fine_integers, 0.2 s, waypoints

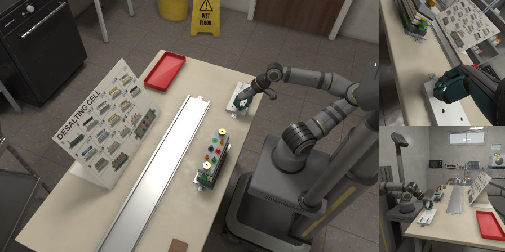R 316 -113 31, 0 1 -100, 87 49 0, 8, tips 12 29 104, 20 49 105, 5 50 105. Base. Camera 189 754 1033, 24 -54 -80, -92 -40 0
31584,-11272,3066,-15807,-27104,-70,800,1238,2894,10397,1979,4900,10506,534,5007,10462,0,0,0

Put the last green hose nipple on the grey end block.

31606,-11284,4477,-15927,-27038,-76,0,1304,3435,10249,1915,4635,10432,527,4793,10405,1,9,1
